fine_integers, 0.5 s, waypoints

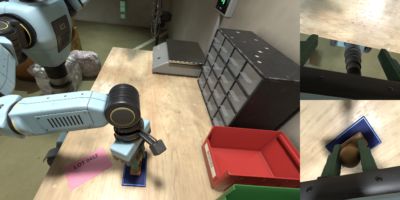R 515 -524 61, 19 -8 -98, -42 -91 -1, 30. L 382 119 287, -1 -1 -100, 0 -100 1, 110. Camera 517 -721 484, 4 73 -68, 100 3 9
51522,-52394,6116,30156,-6620,3160,2982,38160,11923,28717,31362,17,-171,11000

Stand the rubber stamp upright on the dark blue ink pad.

51555,-52309,5275,30157,-6618,3170,2016,38172,11894,28756,31416,16,0,11000
